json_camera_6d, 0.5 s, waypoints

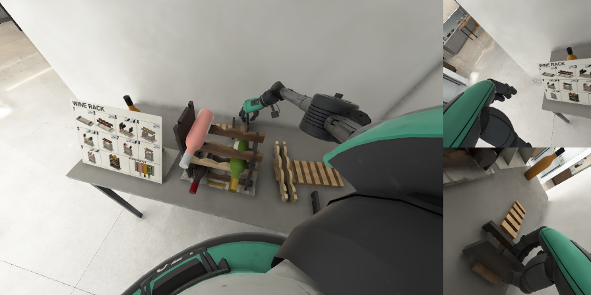R 140 -150 838, 1 40 91, -100 -6 3, 19, tips 15 30 125, 24 64 126, 6 64 125, -10 41 66, -21 39 60. L -532 -91 180, -1 62 78, 45 70 -55, 96, tips 15 12 123, 21 -106 124, 4 -106 125, -13 -107 122, -28 -104 102. Base. Head -27 50. Camera 657, 1 -62 -78
{"right": {"position": [0.140, -0.150, 0.838], "rotation": [-0.072, 0.912, -0.403, -0.997, -0.064, 0.034], "gripper": 0.019, "thumb": [0.015, 0.030, 0.125], "index": [0.024, 0.064, 0.126], "middle": [0.006, 0.064, 0.125], "ring": [-0.010, 0.041, 0.066], "little": [-0.021, 0.039, 0.060]}, "left": {"position": [-0.532, -0.091, 0.180], "rotation": [0.892, -0.347, 0.290, 0.452, 0.700, -0.554], "gripper": 0.096, "thumb": [0.015, 0.012, 0.123], "index": [0.021, -0.106, 0.124], "middle": [0.004, -0.106, 0.125], "ring": [-0.013, -0.107, 0.122], "little": [-0.028, -0.104, 0.102]}, "base": [0.000, 0.000, 0.000], "head": [-0.470, 0.873]}

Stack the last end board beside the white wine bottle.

{"right": {"position": [0.140, -0.150, 0.838], "rotation": [-0.072, 0.912, -0.403, -0.997, -0.063, 0.036], "gripper": 0.006, "thumb": [0.015, 0.037, 0.125], "index": [0.024, 0.056, 0.126], "middle": [0.006, 0.059, 0.125], "ring": [-0.010, 0.041, 0.067], "little": [-0.021, 0.039, 0.059]}, "left": {"position": [-0.532, -0.091, 0.180], "rotation": [0.892, -0.347, 0.289, 0.452, 0.700, -0.554], "gripper": 0.096, "thumb": [0.015, 0.012, 0.123], "index": [0.021, -0.106, 0.124], "middle": [0.004, -0.106, 0.125], "ring": [-0.013, -0.107, 0.122], "little": [-0.028, -0.104, 0.102]}, "base": [0.000, 0.000, 0.000], "head": [-0.468, 0.872]}
